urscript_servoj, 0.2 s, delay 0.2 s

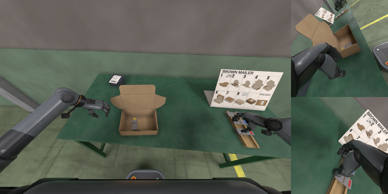R joints -41 68 23 108 79 -41 -10, 388 -575 108, 0 1 -100, 100 5 0, 52, tips 17 12 124, 27 81 125, 6 81 124, -13 40 67. L joints -2 63 -4 123 89 -73 -45, 439 269 144, 0 0 -100, -28 96 0, 40, tips 16 -18 124, 26 -75 125, 6 -75 124, -15 -75 121. Torso joints 765. Base. Head 0 49. Camera 128 0 667, 66 0 -75, 0 -100 0
servoj([-0.7240, 1.1802, 0.4047, 1.8811, 1.3704, -0.7193, -0.1800]) # right
rq_move(117) # right
set_thumb([0.017, 0.012, 0.124]) # right
set_index([0.027, 0.081, 0.125]) # right
set_middle([0.006, 0.081, 0.124]) # right
set_ring([-0.013, 0.040, 0.067]) # right
servoj([-0.0432, 1.0936, -0.0714, 2.1517, 1.5554, -1.2657, -0.7840]) # left
rq_move(148) # left
set_thumb([0.016, -0.018, 0.124]) # left
set_index([0.026, -0.075, 0.125]) # left
set_middle([0.006, -0.075, 0.124]) # left
set_ring([-0.015, -0.075, 0.121]) # left
set_torso([0.765])
set_base([0.000, 0.000, 0.0000])
set_head([-0.0016, 0.8522])

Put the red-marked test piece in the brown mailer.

servoj([-0.6075, 1.1703, 0.3468, 1.6365, 1.4337, -0.7114, -0.2729]) # right
rq_move(115) # right
set_thumb([0.017, 0.013, 0.124]) # right
rq_move(147) # left
set_thumb([0.017, -0.018, 0.124]) # left
set_middle([0.006, -0.076, 0.125]) # left
set_base([0.000, 0.000, 0.0005])
set_head([-0.0046, 0.8537])
